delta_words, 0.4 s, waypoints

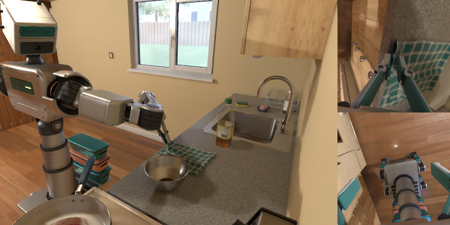R -844 356 710, 0 100 0, -84 0 54, 144. L -3 562 1041, 45 85 -28, 71 -53 -46, 15. Camera 1499, 0 35 94, 100 -1 0

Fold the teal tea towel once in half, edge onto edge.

R right 0 open 1 L left 22 up 13 away 10 tipaway 1 tipleft 2 open 4
